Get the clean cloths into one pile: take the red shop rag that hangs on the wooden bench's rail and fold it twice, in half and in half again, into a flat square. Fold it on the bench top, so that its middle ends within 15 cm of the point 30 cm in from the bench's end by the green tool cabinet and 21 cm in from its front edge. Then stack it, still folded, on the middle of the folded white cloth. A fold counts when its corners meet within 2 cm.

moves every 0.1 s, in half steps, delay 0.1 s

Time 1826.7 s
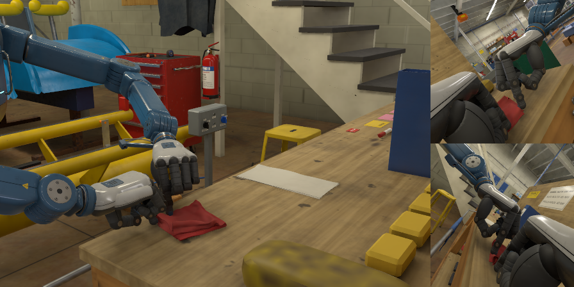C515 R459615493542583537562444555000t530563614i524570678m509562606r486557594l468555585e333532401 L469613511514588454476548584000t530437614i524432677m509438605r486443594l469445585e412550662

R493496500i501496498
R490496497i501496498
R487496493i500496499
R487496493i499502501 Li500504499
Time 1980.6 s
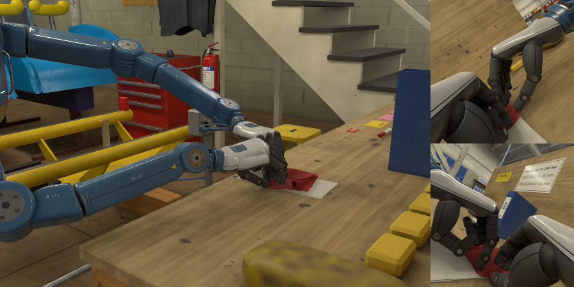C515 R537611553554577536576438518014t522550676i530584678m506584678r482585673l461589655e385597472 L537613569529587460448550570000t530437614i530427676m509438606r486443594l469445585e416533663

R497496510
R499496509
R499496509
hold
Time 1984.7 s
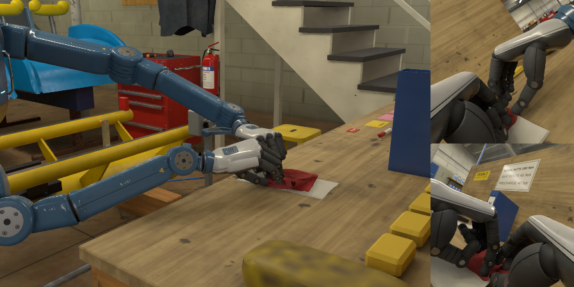C515 R536610554564570531574433498015t522548677i530584678m506584678r482585673l461589655e374613495 L538614567530583454455555570000t530437614i530427676m509438606r486443594l469445585e416539659

R499484492 L497502500
R499480484
R499480477
R504480471497498500500
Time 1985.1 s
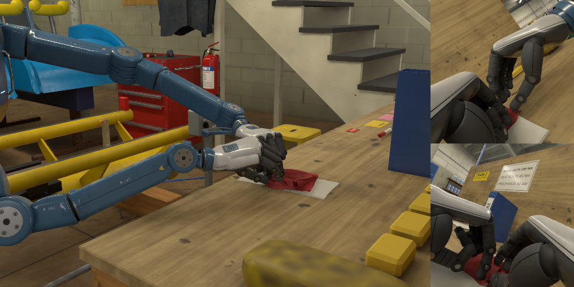C515 R536608553564570531574433498015t522548677i530584678m506584678r482585673l461589655e375612493 L538614567530583453455555570000t530437614i530427676m509438606r486443594l469445585e416540658

R508482471494492501500
R513486472490486503500
R515488472486482505500
R519492474484476508500 L496502502
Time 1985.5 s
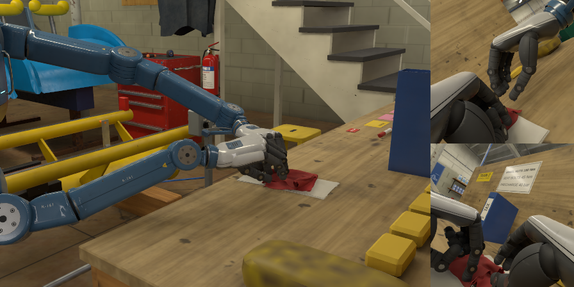C515 R538605546562572531575434505015t522548677i530584678m506584678r482585673l461589655e379606481 L538614567530583453455555570000t530437614i530427676m509438606r486443594l469445585e416540658

R520494475483474510500
R520494472481474509500
R516494474481474509500
R517494473483476510500
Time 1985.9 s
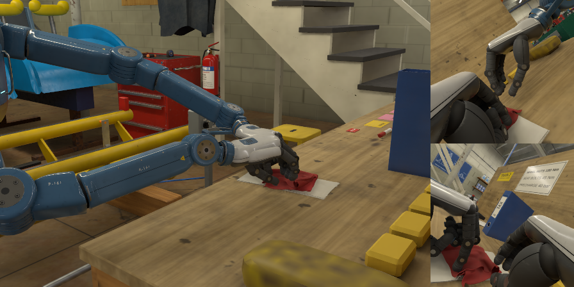C515 R543605541552580530575440527015t522548677i530584678m506584678r482585673l461589655e392584461 L538614567530583454455555570000t530437614i530426676m509438606r486443594l469445585e416540659

R517494473484478508500
R512492479488484506500e536436494
R507492487492488504500e525474510
Re515494513
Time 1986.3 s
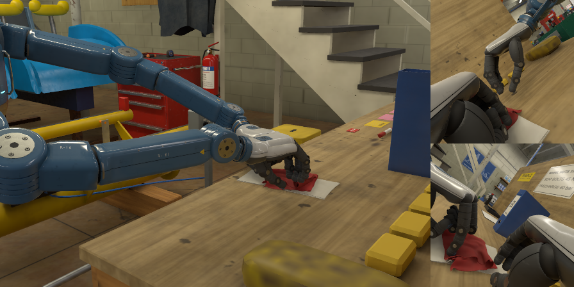C515 R547604535544586528573448545015t522548677i530584678m506584678r482585673l461589655e401564453 L538614567530583454455555570000t530437614i530426676m509438606r486443594l469445585e416539659

R497496500499498502500 L494502501
hold
hold
R498496503
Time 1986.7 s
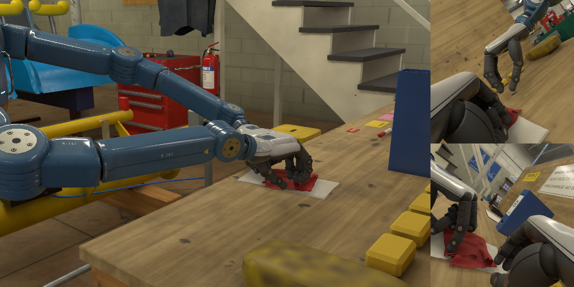C515 R547604534542587527572450548015t522548677i530584678m506584678r482585673l461589655e402562453 L538614567530583454455555570000t530437614i530426676m509438606r486443594l469445585e416539659

hold
R498496503
R496496505
L496502502
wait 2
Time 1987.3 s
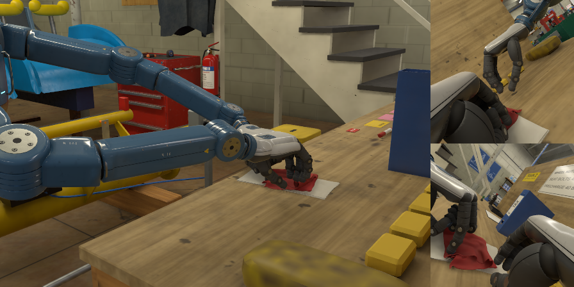C515 R547604535542587528572450548015t522548677i530584678m506584678r482585673l461589655e402562453 L538614567530583453455555570000t530437614i530426677m509438606r486443594l469445585e416540659

hold
R493498507504504498500
R489500515507508497500
R484504523512514497500
R479502532517518493500e472576532
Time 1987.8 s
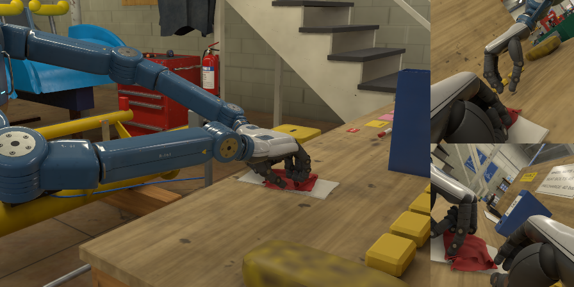C515 R546604536543586529573448544015t522548677i530584678m506584678r482585673l461589655e401564453 L538614567530583453455555570000t530437614i530426677m509438606r486443594l469445585e416540659

R478504538519522491500
R476506540521524491500
R479510536521524491500
R481512533519522491500
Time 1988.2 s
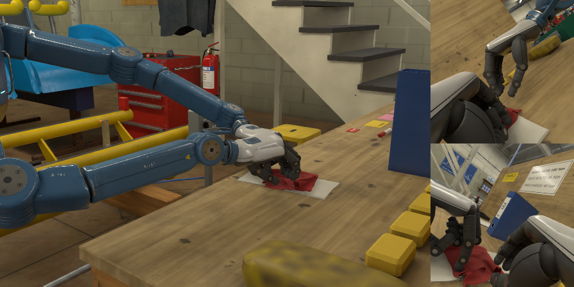C515 R542605543552579534576440525015t522548677i530584678m506584678r482585673l461589655e391585462 L538614567530583453455555570000t530437614i530426677m509438606r486443594l469445585e416540659

R485514528512516494500 L496502502500500500500
R490516525505510496500
R493514520
R496512516
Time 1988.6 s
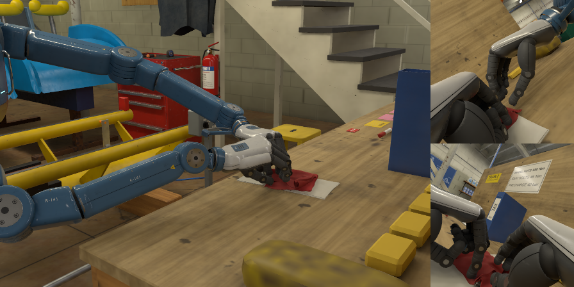C515 R539608549559573535575435509015t522548677i530584678m506584678r482585673l461589655e383601477 L538614567530583453455555570000t530437614i530426677m509438606r486443594l469445585e416540659

R497510510 L496502499
R498506506
R501502506
R501500508
